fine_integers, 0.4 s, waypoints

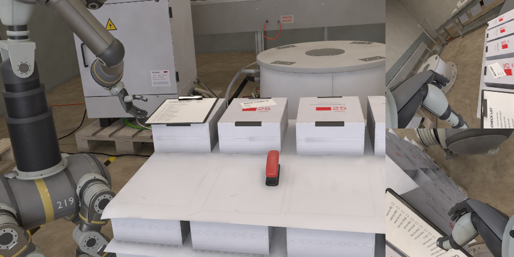R 442 -73 728, 69 -70 -19, -13 14 -98, 49, tips 13 10 105, 17 75 106, 4 69 105, -10 69 102, -23 70 92. L 590 -95 1122, -1 0 -100, -100 0 1, 81, tips 13 10 103, 18 -89 104, 3 -89 105, -11 -90 102, -24 -88 86. Camera -294 -1655 1222, 48 81 -33, 84 -54 -9
44191,-7292,72834,-7978,19536,-16107,4948,1260,966,10474,1744,7478,10555,353,6870,10527,-1029,6901,10215,-2323,6999,9187,59027,-9460,112218,22175,-22195,-51,8060,1262,1030,10332,1774,-8900,10427,335,-8949,10526,-1055,-9013,10209,-2358,-8788,8574

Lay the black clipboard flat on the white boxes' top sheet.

44369,-7342,72189,-8009,19302,-16166,4287,1268,1153,10466,1744,6881,10564,354,6753,10519,-1032,6851,10215,-2309,6974,9128,59030,-9446,112222,22175,-22194,-48,8060,1262,1030,10332,1774,-8899,10427,335,-8948,10526,-1055,-9014,10208,-2358,-8787,8574
